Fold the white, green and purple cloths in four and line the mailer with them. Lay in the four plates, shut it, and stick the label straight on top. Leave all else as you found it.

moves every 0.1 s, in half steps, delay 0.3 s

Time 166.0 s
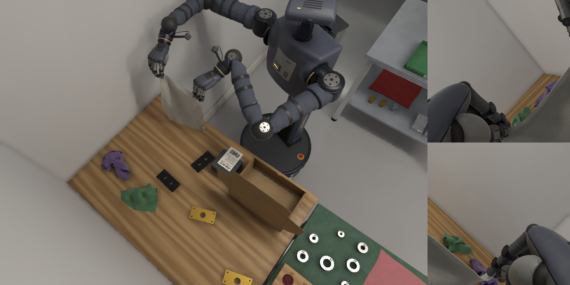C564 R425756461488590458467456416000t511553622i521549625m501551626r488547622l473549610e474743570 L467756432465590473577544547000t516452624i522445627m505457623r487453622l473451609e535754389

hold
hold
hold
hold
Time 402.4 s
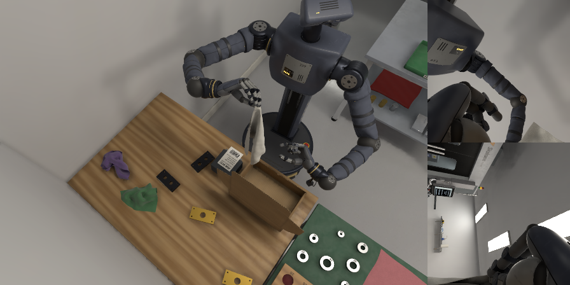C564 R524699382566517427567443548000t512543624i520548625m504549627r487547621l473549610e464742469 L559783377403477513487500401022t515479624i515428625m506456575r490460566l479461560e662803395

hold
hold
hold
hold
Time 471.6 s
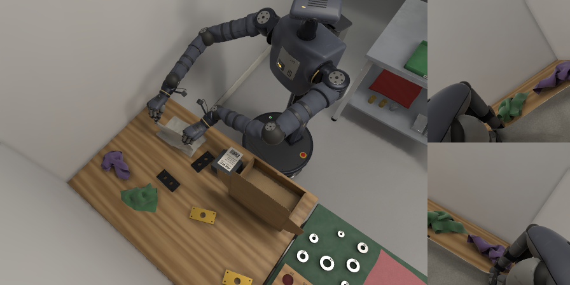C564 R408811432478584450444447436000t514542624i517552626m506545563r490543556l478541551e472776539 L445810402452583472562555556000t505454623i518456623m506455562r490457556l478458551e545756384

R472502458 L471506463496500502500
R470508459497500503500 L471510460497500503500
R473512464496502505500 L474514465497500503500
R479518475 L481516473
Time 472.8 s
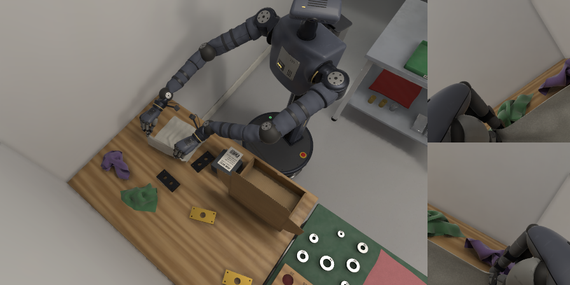C564 R399822421474581447445443439000t514542624i517552626m506545563r490543556l478541551e474781520 L436821390449580470561559553000t505454623i518456623m506455562r490457556l478458551e544764389

R528504534 L530506536504498498500
R532508540503500497500 L530506539503498497500
R529508540504500498500 L529510540503500497500
R527508536 L526510535
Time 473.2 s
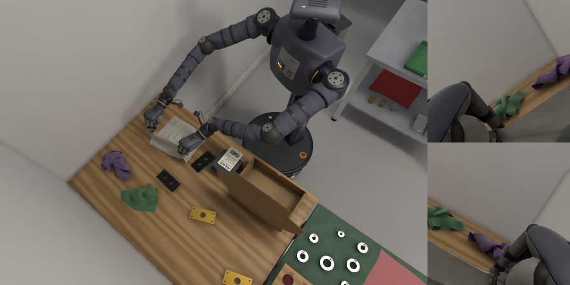C564 R404823427476582448444445438000t514542624i517552626m506545563r490543556l478541551e474781530 L442823397449581472562557554000t505454623i518456623m506455562r490457556l478458551e545763387

R527510536501502498500 L524512531503502497500e500502500
R526512535503502497500 L524512531
R524512533 L524512531503502497500
R524512533501502498500 L524514531
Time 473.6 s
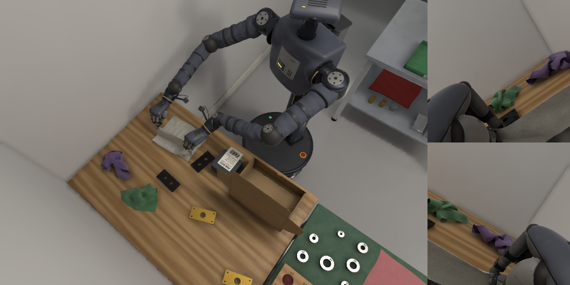C564 R410825435476583450443446438000t514542624i517552626m506545563r490543556l478541551e479788540 L448825404451583473563555554000t505454623i518456623m506455562r490457556l478458551e545765387

R524514533501502498500 L522516529501502498500
R523516532501500498500 L523516532e496506507
R522520529 L524520531503500500500
R522522529501500498500 L524520528504500498500
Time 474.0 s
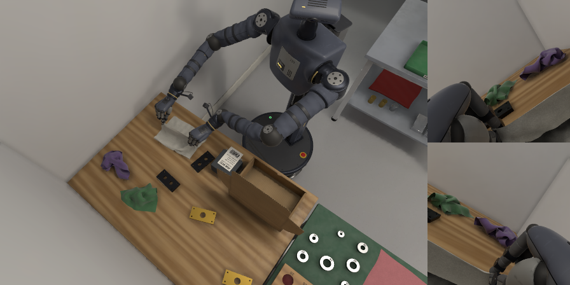C564 R416828443477584452441448438000t514542624i517552626m506545563r490543556l478541551e483792548 L453828411452584475565554554000t505454623i518456623m506455562r490457556l478458551e546767387

R522524527503500497500 L522524527
R521524525 L521524525
R517520520 L516522521
R511514515 L511512512
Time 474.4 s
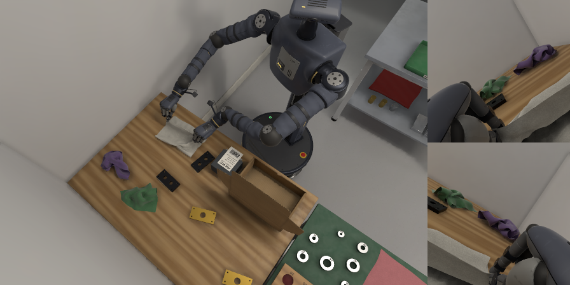C564 R420833449478585453441450437000t514542624i517552626m506545563r490543556l478541551e487794554 L458833417452585476565552555000t505454623i518456623m506455562r490457556l478458551e546769389

R505506507 L506506508
L503502503
R500500500
hold
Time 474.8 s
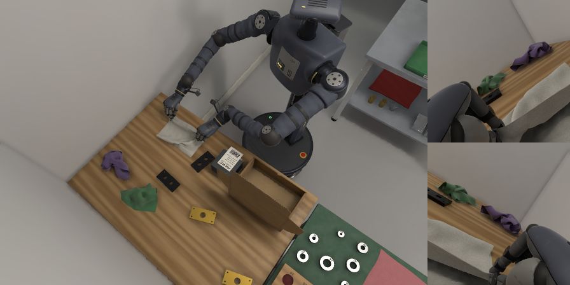C564 R423836452478585453441450437000t514542624i517552626m506545563r490543556l478541551e489795557 L460836421452585476565552555000t505454623i518456623m506455562r490457556l478458551e546772390

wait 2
R498494499 L498494499
R497486495502498501500 L498486496e495482496
R494472492 L495474490500502500500e499478489
R491460489500498503500 L492464488e502476486
R492454485500496503500 L490456487499502502500e504474483
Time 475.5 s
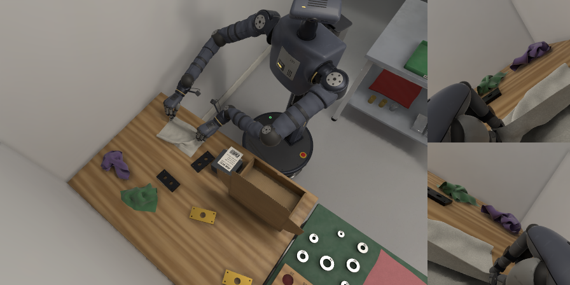C564 R423835452478586453441450437000t514542624i517552626m506545563r490543556l478541551e488794557 L460835421452585476565552555000t505454623i518456623m506455562r490457556l478458551e545771390

R493454484499496502500 L490454487497502503500e500468484
R492452485499498502500 L492452488499502504500
R490452487499498502500 L491452489
R489450488497496503500 L492452488499502502500
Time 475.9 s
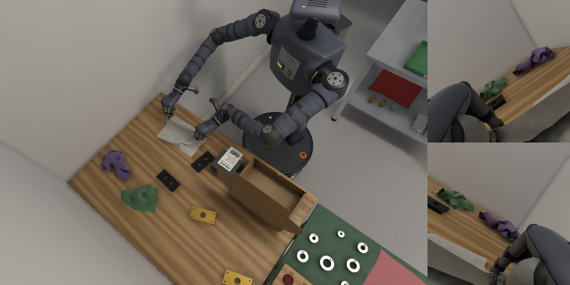C564 R421827449478585453443449435000t513542624i517552626m506545563r490543556l478541551e485790556 L458827418451584476566553554000t505454623i518456623m506455562r490457556l478458551e546765387

R491454489 L495452488497502503500
R491452489497498503500 L493452489497500503500e499468492
R492452491497498503500e487476497 L493450489496498502500
R492452491497498503500 L494448492496498502500
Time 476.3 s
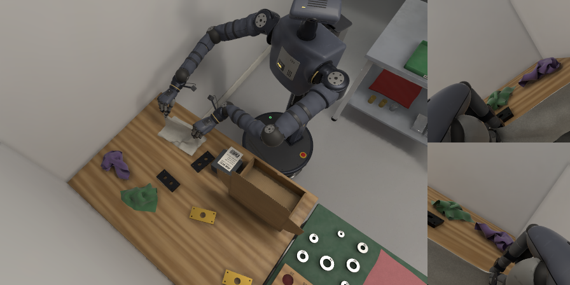C564 R419816447477584451446448434000t513542624i517552626m506545563r490543556l478541551e481786555 L456817416449583476565555552000t505454623i518456623m506455562r490457556l478458551e547760383

R492450491496498502500 L495448493497498503500
R493450489495498503500 L495450493497498503500
R495450490496498505500 L495450490495498503500
R495450490497498503500 L495450493495498503500
